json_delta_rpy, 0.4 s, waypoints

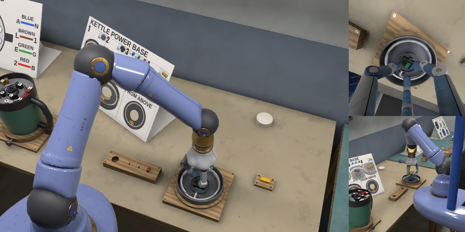R 426 -222 74, 0 0 -100, 10 -100 0, 30, tips 0 -23 146, 20 11 146, -20 12 146. Base. Camera -231 -458 1117, 60 30 -74, 45 -89 1

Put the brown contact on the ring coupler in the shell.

{"arm": {"position": {"x": -25.1, "y": 150.6, "z": 13.7}, "thumb": {"thumb_x": 0.0, "thumb_y": 0.1, "thumb_z": 0.0}, "index": {"index_x": 0.4, "index_y": 0.4, "index_z": 0.0}, "middle": {"middle_x": 0.2, "middle_y": -0.2, "middle_z": 0.0}}}
